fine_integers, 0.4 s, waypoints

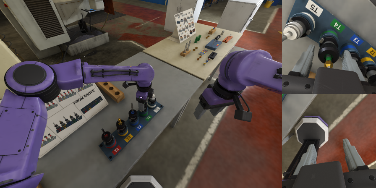R 356 -248 1104, 1 0 -100, 19 -98 0, 59. L 498 -15 975, 0 0 -100, -95 31 0, 61. Base. Head 0 49. Camera 128 0 1473, 66 0 -75, 0 -100 0
35596,-24767,110350,31261,3024,99,5922,49814,-1457,97534,-18392,25442,-26,6129,0,0,0,-12,8493

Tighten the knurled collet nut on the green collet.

35597,-24756,110352,31261,3049,96,5922,49815,-1372,97516,-18389,25446,-24,5375,-10,1,-3,-17,8493
